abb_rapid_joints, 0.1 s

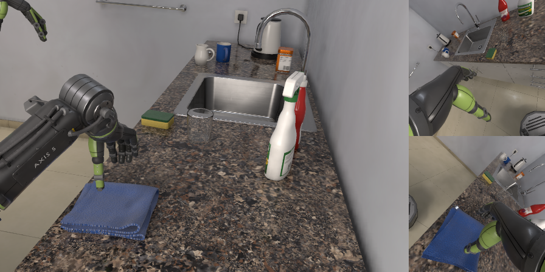R joints 17 68 6 107 94 -86 -30, 410 -379 98, 1 -2 -100, 65 76 -1, 88, tips 15 -5 124, 21 99 126, 4 98 125, -12 99 122, -28 99 105. L joints 127 31 -81 123 95 -98 92, 350 58 286, 0 0 -100, -100 0 0, 96, tips 15 12 123, 21 -106 124, 4 -106 125, -13 -107 122, -28 -104 102. Torso joints 421. Camera 189 -991 504, 54 71 -45, 81 -58 6
T_ROB_R: MoveAbsJ [16.8,68.1,5.8,107.1,93.6,-85.8,-30.3], vmax, fine, tool0;
T_ROB_R: g_MoveTo 88.4;
T_ROB_R: Set_thumb [14.8,-5.0,124.4];
T_ROB_R: Set_index [20.8,98.5,125.6];
T_ROB_R: Set_middle [4.1,98.2,125.2];
T_ROB_R: Set_ring [-12.4,98.8,121.6];
T_ROB_R: Set_little [-27.9,98.7,105.3];
T_ROB_L: MoveAbsJ [127.2,30.9,-80.6,122.9,95.2,-97.9,92.3], vmax, fine, tool0;
T_ROB_L: g_MoveTo 96.0;
T_ROB_L: Set_thumb [15.0,12.0,123.1];
T_ROB_L: Set_index [21.1,-105.6,124.2];
T_ROB_L: Set_middle [4.0,-106.2,125.3];
T_ROB_L: Set_ring [-12.6,-106.9,121.5];
T_ROB_L: Set_little [-28.2,-104.4,102.2];
Set_torso [421.3];

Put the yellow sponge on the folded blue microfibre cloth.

T_ROB_R: MoveAbsJ [31.9,62.5,-8.4,106.9,87.1,-85.5,-23.2], vmax, fine, tool0;
T_ROB_R: g_MoveTo 88.3;
T_ROB_R: Set_thumb [14.9,-4.3,124.2];
T_ROB_R: Set_index [20.7,97.8,125.1];
T_ROB_R: Set_middle [4.2,97.8,125.1];
T_ROB_R: Set_ring [-12.3,99.1,121.6];
T_ROB_R: Set_little [-27.8,99.2,105.6];
